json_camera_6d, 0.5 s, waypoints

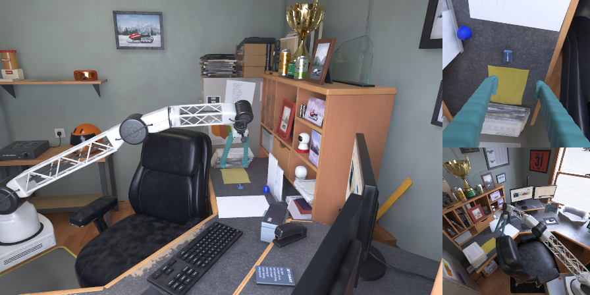R 75 93 1653, -7 64 77, -99 2 -11, 100. Camera 771, 1 -95 -32
{"arm": {"position": [0.075, 0.093, 1.653], "rotation": [0.089, 0.772, -0.630, -0.993, 0.023, -0.113], "gripper": 0.100}}

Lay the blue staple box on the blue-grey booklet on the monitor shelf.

{"arm": {"position": [0.111, 0.171, 1.676], "rotation": [0.116, 0.791, -0.601, -0.990, 0.041, -0.138], "gripper": 0.100}}
